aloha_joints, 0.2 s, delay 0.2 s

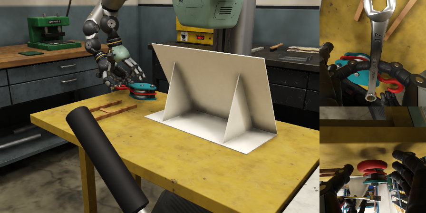R joints 81 56 -118 102 -44 29 -72, 380 -184 893, -33 60 -73, -88 -47 0, 73, tips 0 -46 145, 23 44 147, 0 44 147, -23 44 147. L joints 98 -8 -117 88 -70 20 -38, 408 -46 951, -18 15 -97, 72 -65 -24, 11, tips 0 18 130, 23 -77 145, 0 -11 131, -23 -78 145. Torso joints 831. Base. Camera 864 1139 1263, -44 -84 -32, -89 46 0
[1.718, -0.135, -2.050, 1.543, -1.215, 0.354, -0.655, 0.09, 0.000, 0.018, 0.130, 0.023, -0.077, 0.145, 0.000, -0.011, 0.131, -0.023, -0.078, 0.145, 1.419, 0.974, -2.056, 1.782, -0.774, 0.515, -1.262, 0.58, 0.000, -0.046, 0.145, 0.023, 0.044, 0.147, 0.000, 0.044, 0.147, -0.023, 0.044, 0.147, 0.831, 0.000, 0.000, 0.000]

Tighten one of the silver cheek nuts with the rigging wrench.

[1.719, -0.135, -2.049, 1.544, -1.215, 0.354, -0.655, 0.00, 0.000, 0.011, 0.127, 0.023, -0.077, 0.145, 0.000, -0.001, 0.124, -0.023, -0.078, 0.145, 1.419, 0.974, -2.056, 1.782, -0.774, 0.515, -1.263, 0.50, 0.000, -0.042, 0.145, 0.023, 0.037, 0.147, 0.000, 0.038, 0.147, -0.023, 0.037, 0.147, 0.831, 0.000, 0.000, 0.000]
